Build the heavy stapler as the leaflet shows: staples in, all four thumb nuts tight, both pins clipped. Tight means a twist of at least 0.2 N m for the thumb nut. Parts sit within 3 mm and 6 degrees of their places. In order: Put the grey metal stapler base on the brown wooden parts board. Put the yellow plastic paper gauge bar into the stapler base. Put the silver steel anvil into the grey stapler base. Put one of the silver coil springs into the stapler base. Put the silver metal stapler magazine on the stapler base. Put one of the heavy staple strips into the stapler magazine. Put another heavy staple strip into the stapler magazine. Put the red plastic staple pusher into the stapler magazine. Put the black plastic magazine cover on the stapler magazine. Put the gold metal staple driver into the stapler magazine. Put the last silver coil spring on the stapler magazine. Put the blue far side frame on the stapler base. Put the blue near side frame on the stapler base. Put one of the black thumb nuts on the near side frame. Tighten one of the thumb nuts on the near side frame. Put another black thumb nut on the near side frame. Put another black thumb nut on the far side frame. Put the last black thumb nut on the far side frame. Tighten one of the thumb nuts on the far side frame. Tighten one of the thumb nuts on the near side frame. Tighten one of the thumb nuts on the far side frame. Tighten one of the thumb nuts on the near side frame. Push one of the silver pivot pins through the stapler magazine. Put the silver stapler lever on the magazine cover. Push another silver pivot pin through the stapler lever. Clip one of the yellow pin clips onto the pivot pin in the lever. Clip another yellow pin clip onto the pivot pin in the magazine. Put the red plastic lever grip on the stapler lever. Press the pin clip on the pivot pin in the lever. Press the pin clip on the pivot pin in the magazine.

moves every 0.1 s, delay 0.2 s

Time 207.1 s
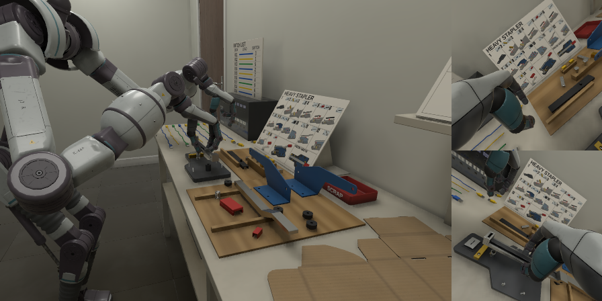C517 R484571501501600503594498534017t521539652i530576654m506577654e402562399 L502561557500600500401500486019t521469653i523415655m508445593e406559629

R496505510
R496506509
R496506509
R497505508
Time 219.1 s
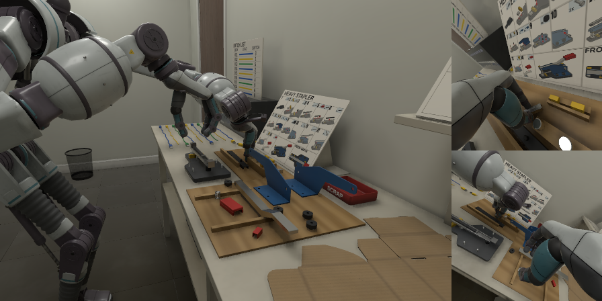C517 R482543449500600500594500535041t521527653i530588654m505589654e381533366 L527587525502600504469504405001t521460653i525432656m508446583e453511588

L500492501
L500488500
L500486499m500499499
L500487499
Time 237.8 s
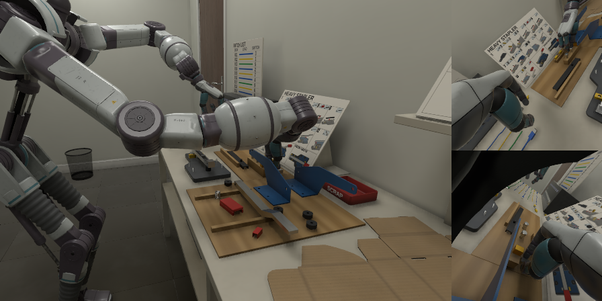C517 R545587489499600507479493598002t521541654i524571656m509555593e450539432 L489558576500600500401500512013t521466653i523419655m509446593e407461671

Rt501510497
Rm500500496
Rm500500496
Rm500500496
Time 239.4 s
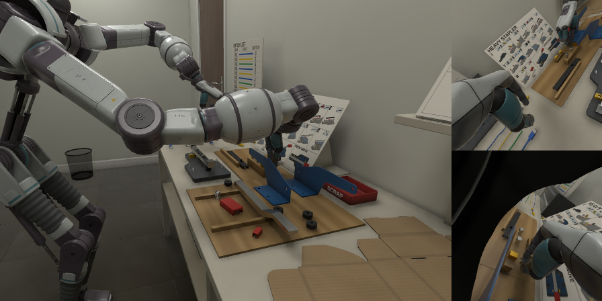C517 R546578489499600507479493598001t521542653i524570655m509556579e451537431 L489558576500600500401500512013t521466653i523419655m509446593e407461671

R500493501
hold
R500498501
hold
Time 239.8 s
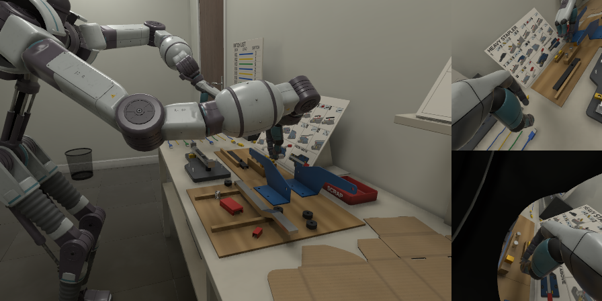C517 R546573489499600507479493598001t521542653i524570655m509556579e452534429 L489558576500600500401500512013t521466653i523419655m509446593e407460671

hold
R500493500
R499485501
R497470501
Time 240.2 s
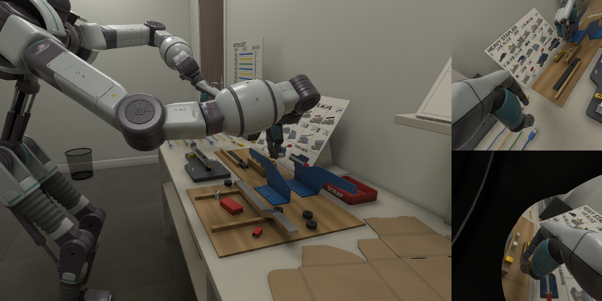C517 R546572489499600507479493598001t521542653i524570655m509556579e452534429 L489558576500600500401500512013t521466653i523419655m509446593e407460671

R494462501500501500500
R486467505499506500500
R477483510499513501500
R471496512499517501500
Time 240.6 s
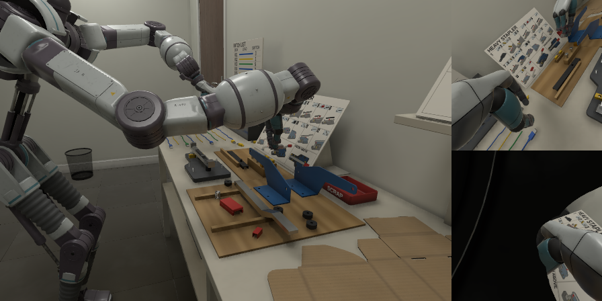C517 R545562490499600507480493598001t521542653i524570655m509556579e452532428 L489558576500600500401500512013t521466653i523419655m509446593e407460671

R469499512499518501500
R470500512499518501500
R471500514500518501500
R471501514500518500500
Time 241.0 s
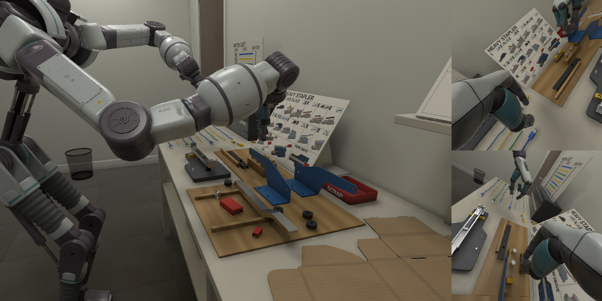C517 R534557494500600505501495600001t521542653i524570655m509556579e444539419 L489558576500600500401500512013t521466653i523419655m509446593e407460671

R470501515499517500500e478513482
R470500514499517501500
R469499514499518501500
R468500514499518501500
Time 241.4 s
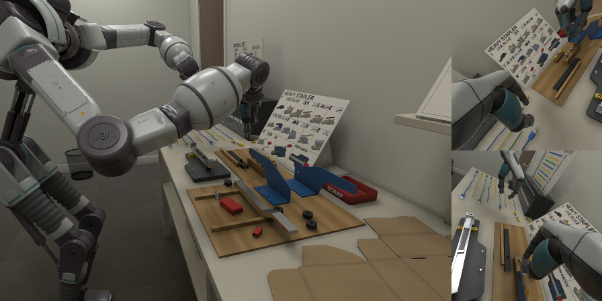C517 R522557500500600503526497596001t521542653i524570655m509556579e435545412 L489558576500600500401500512013t521466653i523419655m509446593e407461671

R469500515499518500500
R469500516500517500500
R469501516499517500500t500503499i501496499
R471503514499518500500t499496502i499506502m500498514
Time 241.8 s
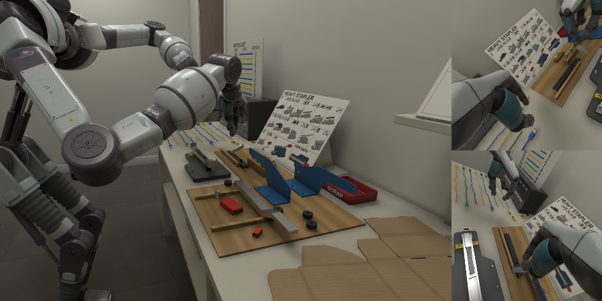C517 R510557506500600501550499587000t522547652i525565653m509556579e428550408 L489558576500600500401500512013t521466653i523419655m509446593e407460671

R473506512499518500500t499499502i499502502
R475509510499518500500t499501501i499501502
R476512508498518499500t499504500i500497501
R476514507498518499500t500505500
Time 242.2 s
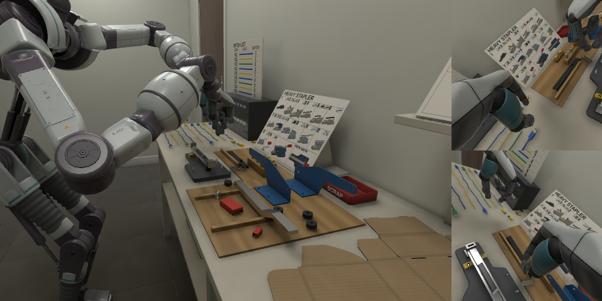C517 R498558512501600500570499571000t522545653i525568654m509554589e422555409 L489558576500600500401500512013t521466653i523419655m509446593e407460671

R475513507499517499500t500502500i500496499
R475514508499517499500t501506498i501492497m500500498
R476514508498517499500t501510496i502488496m500499496
R478514508498517499500
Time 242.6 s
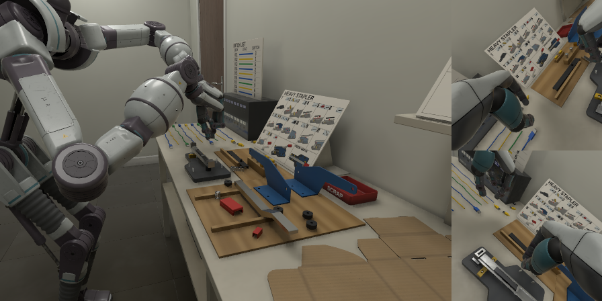C517 R488563515501600499586499552000t521549654i525566656m509554593e417562412 L489558576500600500401500512013t521466653i523419655m509446593e407460671

R481514506498515499500t501510497m500500496
R488513504499510499500m500500496
R494512501m500500496
R498510500m500500496
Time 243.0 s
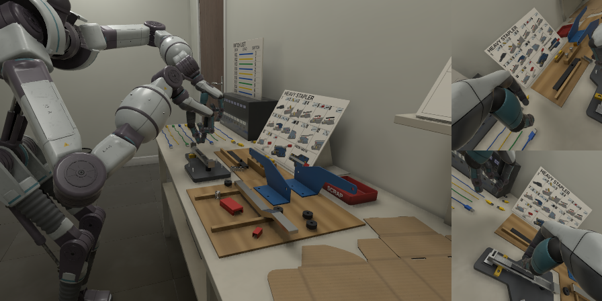C517 R479569518502600497595498530000t521549653i525564655m509554588e412569419 L489558576500600500401500512013t521466653i523419655m509446593e407460671

R500509500m500500496
R501507501m500500496
R500505501m500500496
Rm500501497
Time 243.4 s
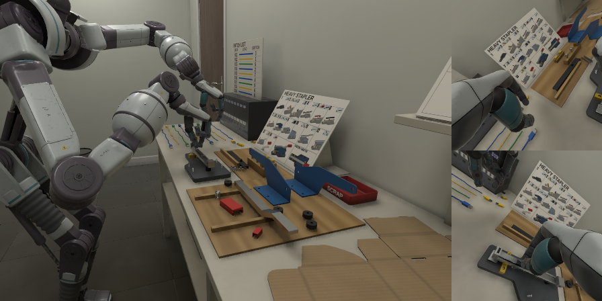C517 R478573518503600497596498527000t521549653i525564655m509554583e409571419 L489558576500600500401500512013t521466653i523419655m509446593e407460671

hold
Rm500502499
hold
hold
R504496497t501508498i501492498m500500501
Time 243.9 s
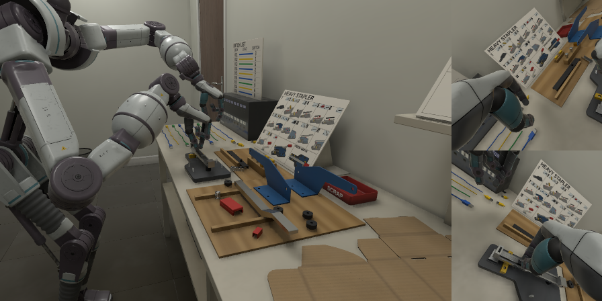C517 R478574518503600497596498527000t521549653i525564655m509556579e408571419 L489558576500600500401500512013t521466653i523419655m509446593e407460671

R509492495500499500500t501500499i500501499m500499506
R517488491500497500500t500491500i498512500m500498510
R521489489500493500500t501489500i499511500m500500508
R521493488500488499500t500491500i498514500m499501508
R517500489501484499500m500500506
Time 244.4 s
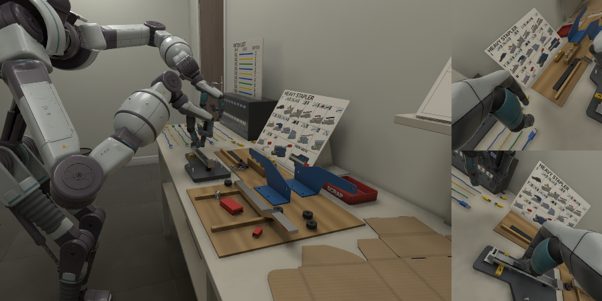C517 R481572517503600497596498529000t521547653i525565655m509555584e410570418 L489558576500600500401500512013t521466653i523419655m509446593e407460671

R515503489501483499500t500498500m500500503
R514503490501482499500m500499502
R514504491501482499500
R515504490501482499500
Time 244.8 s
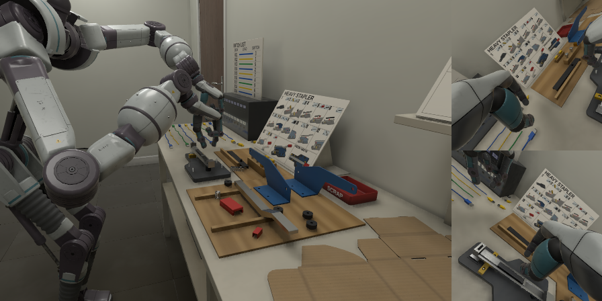C517 R489570512504600497588497547008t521538653i523579655m509555593e412564410 L489558576500600500401500512013t521466653i523419655m509446593e407461671

R515504490501482499500
R515504490501482498500
R514505490501482499500
R515504489501482499500
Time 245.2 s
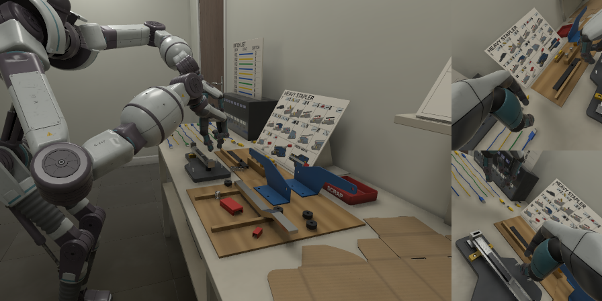C517 R495572508506600498574496568009t521537653i523579655m508554593e413557402 L489558576500600500401500512013t521466653i523419655m509446593e407460671

R515504489501482499500
R514505490501482499500
R514504490501483499500
R516503490501483499500
